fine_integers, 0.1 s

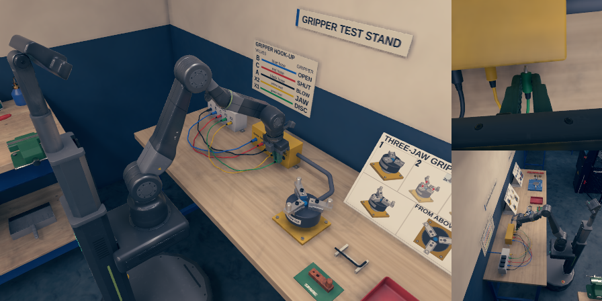R 614 -144 914, 21 0 -98, 0 -100 0, 13. Base. Camera -210 -913 1764, 47 66 -59, 81 -59 -2
61395,-14357,91390,31201,-44,3251,1261,0,0,0

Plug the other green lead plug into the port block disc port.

61623,-14370,91422,31276,83,3134,0,17,0,-4
